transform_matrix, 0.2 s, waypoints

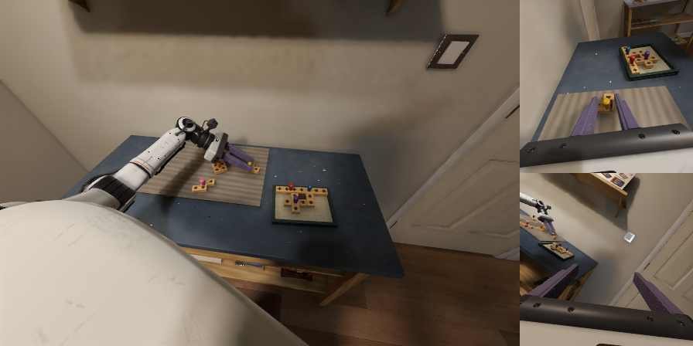R 314 -398 244, 81 58 -7, 56 -72 40, 128. L 555 358 45, 40 -71 -58, -87 -49 0, 38. Base. Head 33 46. Camera 138 44 526, 59 38 -71, 54 -84 0
right matrix: -0.186 0.558 0.809 0.314 0.366 -0.725 0.584 -0.398 0.912 0.404 -0.070 0.244; gripper: 0.128
left matrix: 0.284 -0.871 0.401 0.555 -0.505 -0.491 -0.710 0.358 0.815 -0.001 -0.579 0.045; gripper: 0.038
base: 0.000 0.000 0.000
head: 0.570 0.795

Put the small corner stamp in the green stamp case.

right matrix: -0.185 0.557 0.810 0.314 0.366 -0.726 0.582 -0.398 0.912 0.404 -0.070 0.244
left matrix: 0.347 -0.794 0.499 0.555 -0.454 -0.608 -0.651 0.358 0.820 -0.001 -0.572 0.047
